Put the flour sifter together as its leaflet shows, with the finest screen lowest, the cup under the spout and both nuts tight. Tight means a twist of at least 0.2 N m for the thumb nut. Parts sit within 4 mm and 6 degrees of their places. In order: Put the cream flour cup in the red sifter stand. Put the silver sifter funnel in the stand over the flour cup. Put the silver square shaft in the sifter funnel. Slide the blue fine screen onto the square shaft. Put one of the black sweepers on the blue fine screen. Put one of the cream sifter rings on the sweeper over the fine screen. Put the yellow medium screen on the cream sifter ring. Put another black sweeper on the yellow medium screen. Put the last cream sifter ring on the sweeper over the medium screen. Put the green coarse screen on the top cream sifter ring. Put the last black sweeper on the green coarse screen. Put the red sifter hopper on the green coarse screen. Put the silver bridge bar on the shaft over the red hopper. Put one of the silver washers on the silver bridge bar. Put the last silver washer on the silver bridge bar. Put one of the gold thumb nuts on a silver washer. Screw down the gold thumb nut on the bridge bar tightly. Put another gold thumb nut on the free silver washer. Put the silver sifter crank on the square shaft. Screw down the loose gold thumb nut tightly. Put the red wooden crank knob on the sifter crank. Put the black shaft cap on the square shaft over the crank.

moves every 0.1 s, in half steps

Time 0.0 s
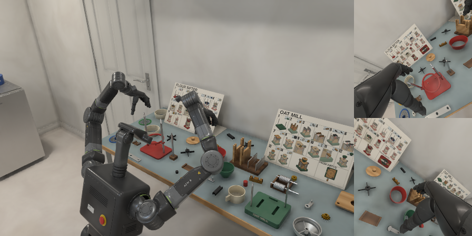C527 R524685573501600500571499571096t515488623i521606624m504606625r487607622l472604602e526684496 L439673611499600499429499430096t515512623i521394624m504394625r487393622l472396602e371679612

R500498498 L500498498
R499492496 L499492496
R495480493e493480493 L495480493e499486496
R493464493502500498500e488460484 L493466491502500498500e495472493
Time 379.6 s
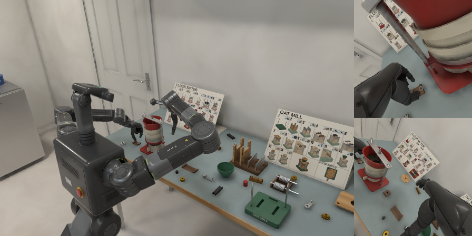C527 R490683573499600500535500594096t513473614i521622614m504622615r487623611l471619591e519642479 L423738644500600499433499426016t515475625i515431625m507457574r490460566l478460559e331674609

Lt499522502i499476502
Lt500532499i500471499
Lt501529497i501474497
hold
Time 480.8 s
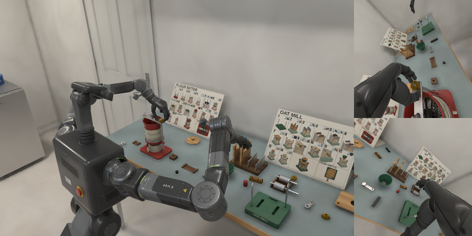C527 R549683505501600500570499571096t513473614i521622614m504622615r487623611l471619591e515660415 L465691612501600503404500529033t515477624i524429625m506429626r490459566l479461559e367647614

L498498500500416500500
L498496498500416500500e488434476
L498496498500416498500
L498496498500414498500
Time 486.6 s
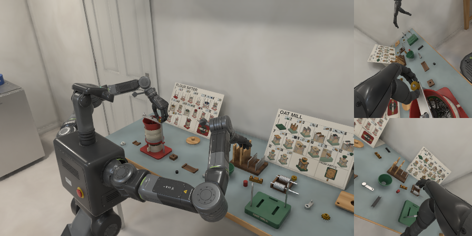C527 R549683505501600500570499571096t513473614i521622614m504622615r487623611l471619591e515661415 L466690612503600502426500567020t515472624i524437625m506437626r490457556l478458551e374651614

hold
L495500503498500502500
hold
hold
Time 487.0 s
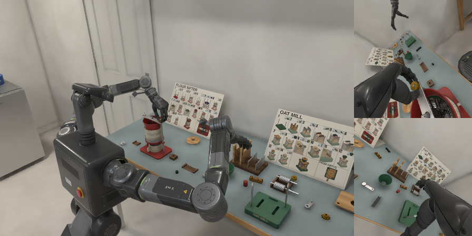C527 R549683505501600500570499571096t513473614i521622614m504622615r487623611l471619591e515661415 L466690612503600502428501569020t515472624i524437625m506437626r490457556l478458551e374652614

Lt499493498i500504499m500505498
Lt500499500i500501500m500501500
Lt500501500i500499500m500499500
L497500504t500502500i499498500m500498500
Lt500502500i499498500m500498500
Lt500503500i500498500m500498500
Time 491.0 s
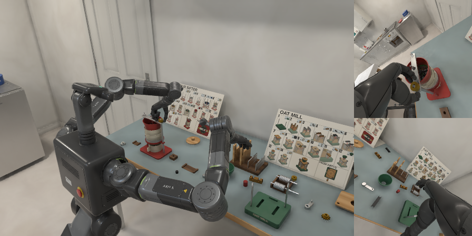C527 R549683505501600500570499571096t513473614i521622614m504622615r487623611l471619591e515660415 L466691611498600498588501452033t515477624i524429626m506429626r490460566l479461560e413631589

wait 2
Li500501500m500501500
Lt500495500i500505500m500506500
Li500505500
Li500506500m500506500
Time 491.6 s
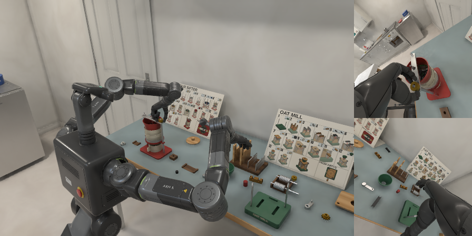C527 R549683505501600500570499571096t513473614i521622614m504622615r487623611l471619591e515660415 L466691611498600498588501452026t515474624i524433626m506434626r490460566l479461560e413631589

Lt500496500i500506500m500506500
Lt500501500i500506500m500506500
Li500506500m500501499
L498500500500506500500t500496499i500502499m500503498
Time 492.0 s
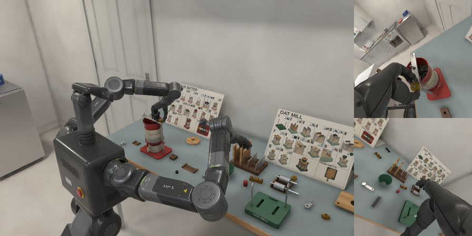C527 R549683505501600500570499571096t513473614i521622614m504622615r487623611l471619591e515660415 L466691611498600498588501452022t515475625i524438626m506438626r490460566l479461560e413631590

L498500500500518500500t501490498i499502499m500504498r500500498l500499498
L498498500500530500500t501486497i499503498m500506498r500500497l500500497
L498498500500542500500t501489497m500505498
L496498499500556500500i499505498r500500497l501500497e466472509
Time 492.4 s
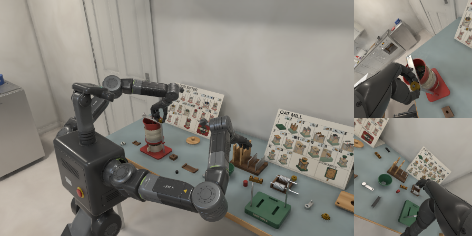C527 R549683505501600500570499571096t513473614i521622614m504622615r487623611l471619591e515660415 L466691611497600499576501436020t515472624i524437625m506437626r490460563l479461557e410629591

L496498501500570500500t500490498m500506498r500500497
L496498501500576500500l501499498
L496498501498578500500r500500497l500500498e442482521
L498498500498578500500
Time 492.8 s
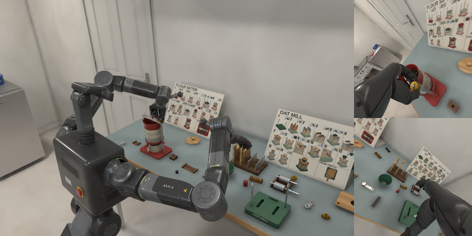C527 R549683505501600500570499571096t513473614i521622614m504622615r487623611l471619591e515659415 L466691611496600500534501406020t516473624i524438625m507438625r490460560l479460555e399623594

L496498499500578498500t499489497r500499497l500500498
L496498499500578498500t499488497l500499498e431498529
L496498499500578500500r500499498
L496498499500578500500l500499499
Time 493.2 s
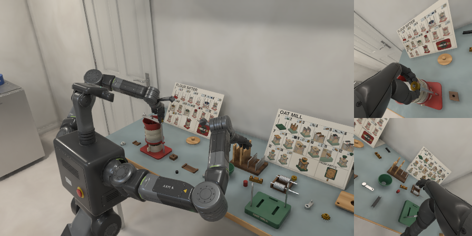C527 R549683505501600500570499571096t513473614i521622614m504622615r487623611l471619591e515660415 L466691611497600502478501402019t516472624i524438625m507438626r490459558l479460552e385623600

L496498501498578500500r499499499l500499499e428522533
L496498501498576500500
L496498501500578500500
L496498501500578498500r500499499l500499499
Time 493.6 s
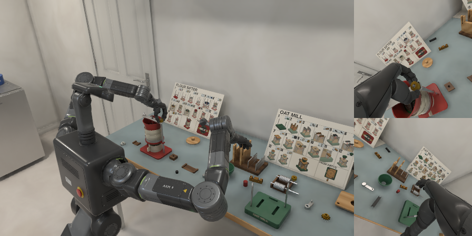C527 R549683505501600500570499571096t513473614i521622614m504622615r487623611l471619591e515660415 L466691611497600503429500430019t516472624i524437625m507438626r490458557l478459551e371629606

L496498501498578498500e450540522
L496498501498578500500
L496498501498578500500
L495498503498578500500
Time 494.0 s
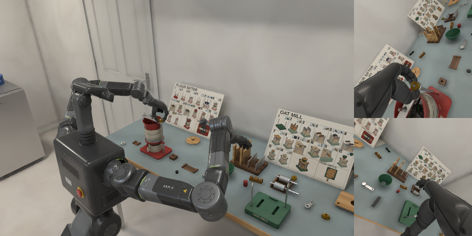C527 R549683505501600500570499571096t513473614i521622614m504622615r487623611l471619591e515660415 L466691612499600504402500479019t516472624i524437625m507437626r490457556l478458551e363638611

L495498503498578500500
L495498503498578500500e518544515
L495498503498578500500
L497498504498572500500t497490497i499507498r500499500
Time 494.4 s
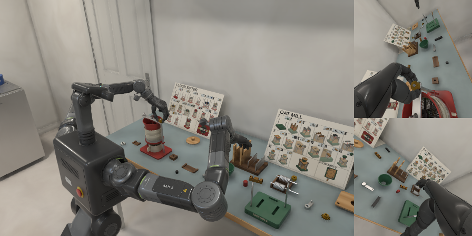C527 R549682505501600501570499571096t513473614i521622614m504622615r487623611l471619591e515659415 L466691612502600504406500535019t516471624i524436625m507437626r490457556l478458551e366647614

L497498504498562502500
L498498502498548502500
L496500501498536502500i499507499m499506498
L496498501498522500500e521500497
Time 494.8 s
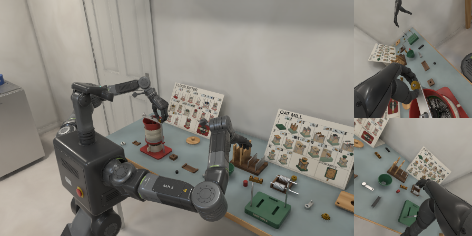C527 R549683505501600500570499571096t513473614i521622614m504622615r487623611l471619591e515659415 L466691612503600503425500566017t515469624i524437625m507438626r490457556l478458551e373652614

hold
Lt499491498i499507498
hold
hold
Lt499494498i499505498m500504498
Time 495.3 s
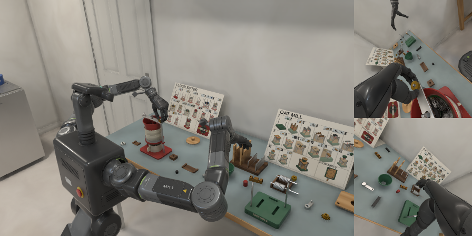C527 R549683505501600500570499571096t513473614i521622614m504622615r487623611l471619591e515660415 L466691612503600502428501569017t515470624i524438626m506439626r490457556l478458551e374651614

Lt500498500i500501500m500501500
Lt500501500i500499500m500499500
Lt500501500i500499500m500498500
Lt500502500i500498500m500498500
Lt500503500i500498500m500498500
Lt500506500i499493500m500493500r500501502l500501502
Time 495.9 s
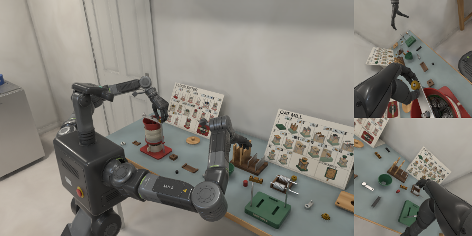C527 R549683505501600500570499571096t513473614i521622614m504622615r487623611l471619591e515660415 L466691612503600502428501569022t515472624i524435626m506436626r490457556l478458551e374651614

Li499493499m500493499r500502506l500502505
Lt500505500i499495499r500503507l501503506
Lt500504500i500499499r500502507l501502506
L496500499500496500500i500501500l500501504
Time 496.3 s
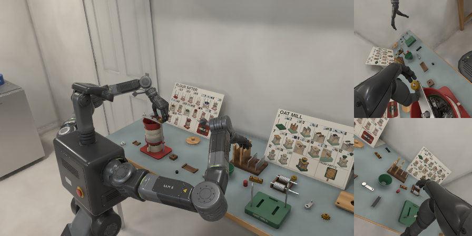C527 R549683505501600500570499571096t513473614i521622614m504622615r487623611l471619591e515660415 L466691612503600502428501569034t515477624i523428625m506429625r490460563l479461557e375651614

L496498499500484500500t501503500r500500503
L496498499500470500500
L498498500500452500500l500500501
L498498500500436500500t500499500
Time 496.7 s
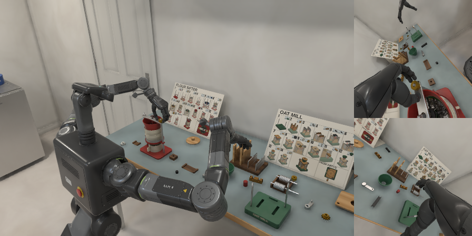C527 R549683505501600500570499571096t513473614i521622614m504622615r487623611l471619591e515660415 L466691612501600502415500552036t515480624i523429625m506429625r490460566l479461559e370650614

L496496497500424500500t500499501e457458491
L496496497500416498500t500498501e462438482
L498496498500414498500
L498500498500414498500t500498500
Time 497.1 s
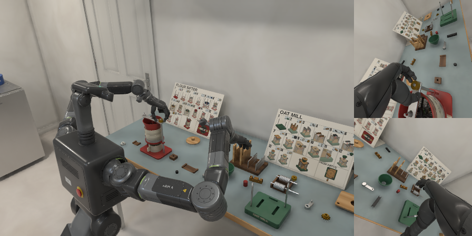C527 R548683505501600500570499571096t513473614i521622614m504622615r487623611l471619591e515660415 L465691612500600503400500497034t515478625i523430625m506429625r490460566l479461559e363639611

L500496498500416498500e515436472
L498498500500412500500e531444472
L498496500500408500500
L498498500500402500500
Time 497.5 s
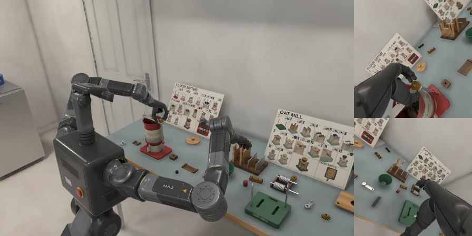C527 R549683505501600500570499571096t513473614i521622614m504622615r487623611l471619591e515660415 L465691611498600503420500440033t515477625i523430625m506429625r490460566l479461559e368628606

L500496500500396500500
L500498500500394500500e594462456
L498498500500394500500
L498498498500394500500e599484451
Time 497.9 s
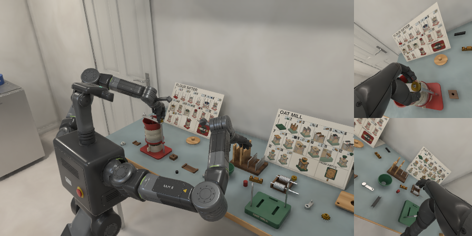C527 R549683505501600500570499571096t513473614i521622614m504622615r487623611l471619591e515659415 L466690611498600501483501401033t515477625i523430625m506429625r490460566l479461559e386621598

L496500497500396502500
L496500499500394502500
L498500498498396502500e586526467
L498500498498408502500
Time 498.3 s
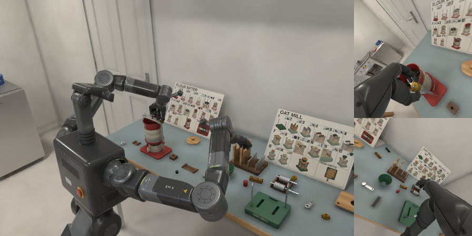C527 R549683505501600500570499571096t513473614i521622614m504622615r487623611l471619591e515660415 L466690611498600500555501416033t515477625i523429625m506429625r490460566l479461559e404623591

L496500497500424500500
L496500497500442500500
L496498499500458500500
L496500499498476500500
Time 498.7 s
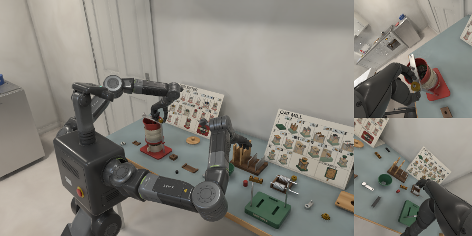C527 R549683505501600500570499571096t513473614i521622614m504622615r487623611l471619591e515659415 L466690611498600499586501449033t515477625i523430625m506429625r490460566l479461559e413628588

hold
L498498500
hold
hold
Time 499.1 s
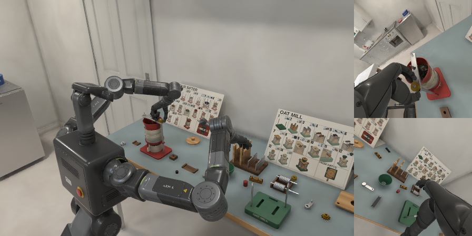C527 R549683505501600500570499571096t513473614i521622614m504622615r487623611l471619591e515659415 L466691611498600498588501452033t515477625i523430625m506429625r490460566l479461559e413629588

L498496500
hold
L498496500
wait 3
Lt500494499i500504500m500505500
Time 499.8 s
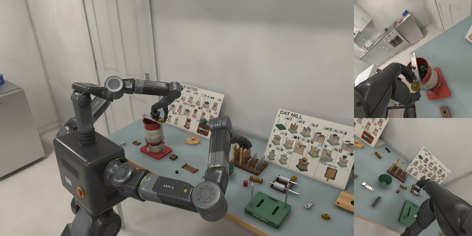C527 R549683505501600500570499571096t513473614i521622614m504622615r487623611l471619591e515659415 L466690611498600498588501452033t515477625i523430625m506429625r490460566l479461559e414629588

hold
Lt500495500i500504500
Lt500497500i500504500m500505500
Lt500502500i500504500m500505500
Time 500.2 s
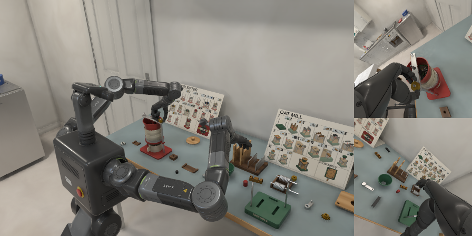C527 R549683505501600500570499571096t513473614i521622614m504622615r487623611l471619591e515659415 L466690611498600498588501452023t515473624i523434625m506434625r490460566l479461559e414629588

Li500504500
L496498501500506500500t500496499i500500499m500500499
L498498500500516500500t501491498i500502499m500502498r500500498l500500499
L498498500500528500500t501487497i499504499m500504498r500500497l501500497e488482496
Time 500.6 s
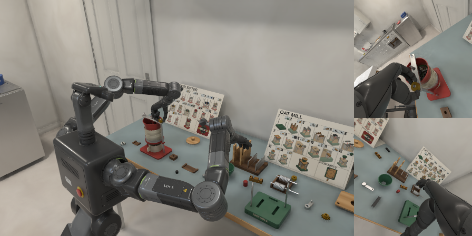C527 R549683505501600500570499571096t513473614i521622614m504622615r487623611l471619591e515659415 L466690611498600498585501448022t515473624i524436625m506436625r490460566l479461559e413629588

L496496499500540500500i499505499
L496496501500554500500t500490498r500500497
L496496501500568500500r500500497l500500497
L496496501500576500500
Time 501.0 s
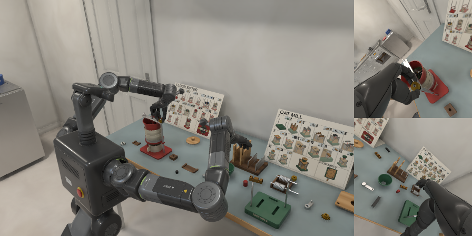C527 R549683505501600500570499571096t513473614i521622614m504622615r487623611l471619591e515660415 L466690611497600499560501420020t516472624i523436625m506437625r490460562l479461556e406624590

L496498501500578498500r500500497e442476519
L496498501500578498500r500499497l500499498
L496496499500578500500
L498498502500578500500
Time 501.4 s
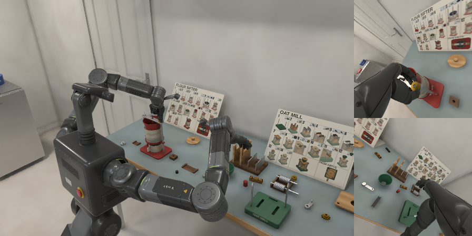C527 R549683505501600500570499571096t513473614i521622614m504622615r487623611l471619591e515660415 L466690611497600501507501400020t517471624i523436625m506437625r490459558l479460553e393620595

L498498502500578500500t498490498r500499498l500499498e432504532
L496498501500578500500
L498498502498578500500
L498498502498578500500t497490497r499499499l500499499e430530533
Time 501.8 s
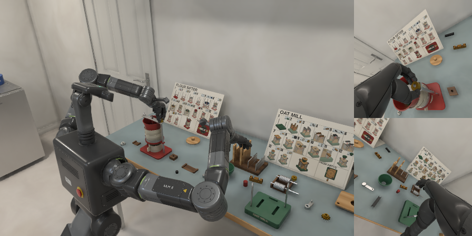C527 R549683505501600500570499571096t513473614i521622614m504622615r487623611l471619591e515659415 L466690611497600502453500412020t517471625i523436625m506437625r490458557l479459551e379623602

L498498502498578498500
L498498502500580498500
L498498502500578498500e449542526
L497498504498578500500t495490497
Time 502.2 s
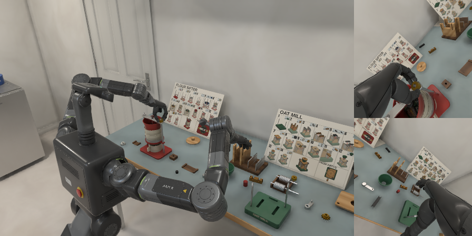C527 R549683505501600500570499571096t513473614i521622614m504622615r487623611l471619591e515660415 L465690611499600503413501451019t518471624i523436625m506437625r489457556l478458551e366631607

L498498502498580500500
L498498502498580500500
L498498502500580500500t493491497e501550520
L498498500500580500500
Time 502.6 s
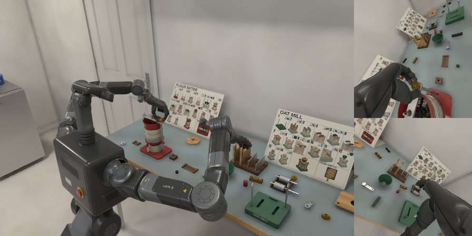C527 R549682505501600500570499571096t513473614i521622614m504622615r487623611l471619591e515660415 L465690612500600503400500505020t517471624i523435625m506438625r489457556l478458551e363641612

L498498498498580500500
L499500496498576500500t497493498i500507498m501501500
L498498498500566498500t499491498e540524504
Re502504502 L497498495500552498500t501492498
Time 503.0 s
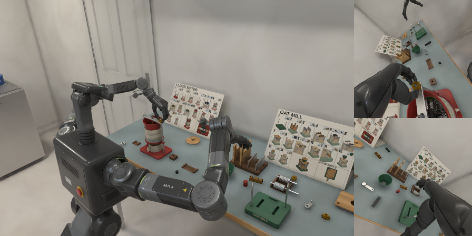C527 R549683505501600500570499571096t513473614i521622614m504622615r487623611l471619591e515659414 L466690612502600502416501554019t512470624i524435625m506438625r489457556l478458551e370649614

L495498495500538500500e531508499
L494500497500524502500t501491498
Lt502491498m500503499
hold
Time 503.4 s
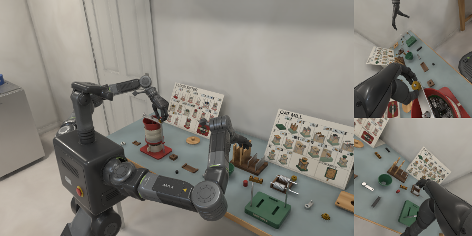C527 R549683505501600500570499571096t513473614i521622614m504622615r487623611l471619591e515659414 L466690612503600501427501569020t512471624i524435625m507437625r489457556l478458551e374650614

hold
Lt501493498i499504499m500502499
Lt500498500i500501500m500501500
Lt500501500i500499500m500499500
Lt500501500i500499500m500498500
Lt500502500i500498500m500498500
Lt500502500i500497500m500497500
Lt501504500i500496500m500494500r500501501l500501501
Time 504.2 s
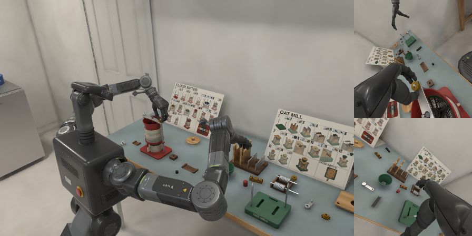C527 R549683505501600500570499571096t513473614i521622614m504622615r487623611l471619591e515659415 L466690612502600501427500569026t512474624i524432625m507434625r489457556l478458551e375650614

Lt502504500r501503503
L498498500r500502506l500501504
Lr500501504l500501503
Lt501500500r500500503l501501506
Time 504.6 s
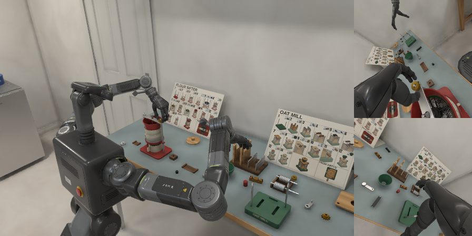C527 R549683505501600500570499571096t513473614i521622614m504622615r487623611l471619591e515659415 L466690612502600502427500569033t514477624i524430625m507429625r490460561l478460554e375650614

L498498500500488500500i500499500r500500502
L498498500500470500500l501501504
L496498499500452500500r500500502l500500502
L496496499500438498500r500500502e454472497
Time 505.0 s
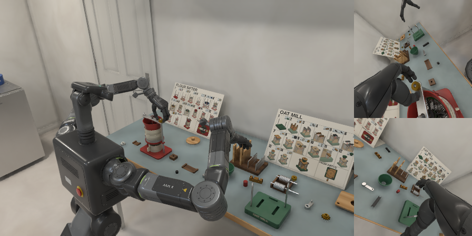C527 R549683505501600500570499571096t513473614i521622614m504622615r487623611l471619591e515659415 L466690612501600502412500548033t515477624i524429625m507429625r490460564l479461559e370649614

Re503506505 L496496499500424498500r500500502l500500501
L496496499500416498500r500500502e465440480
L498500498500414500500
L498496500500416500500
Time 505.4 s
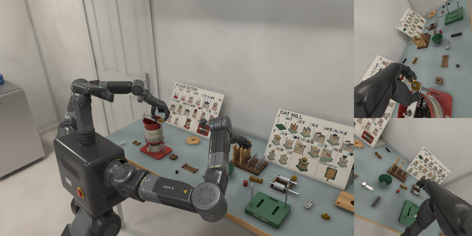C527 R549683505501600500570499571096t513473614i521622614m504622615r487623611l471619591e515661415 L465690612500600503400500491033t515477624i524429625m507429625r490460566l479461559e363638611

L498496498500416500500
L498498500500414500500e530454478
L498498500500410500500e545470483
L500498500500404498500
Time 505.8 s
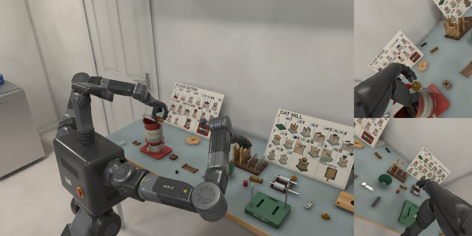C527 R549683505501600500570499571096t513473614i521622614m504622615r487623611l471619591e515660415 L465690611498600502425500434033t515477624i524429625m507429625r490460566l479461559e368628606

L500500500502398500500
L500496500502394500500e594460456
L498498498500394500500
L498498500500394500500e599484453
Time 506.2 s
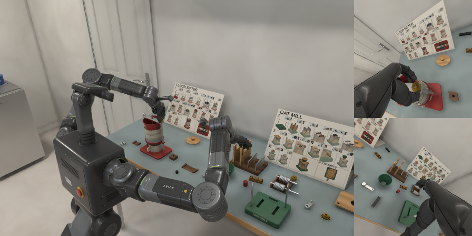C527 R549683505501600500570499571096t513473614i521622614m504622615r487623611l471619591e515660415 L466690611498600501490501401033t515477624i524429625m507429625r490460566l479461559e385621599

L496502499500394502500
L498500500500394502500
L498500498498394502500e587524465
L496500497498406502500
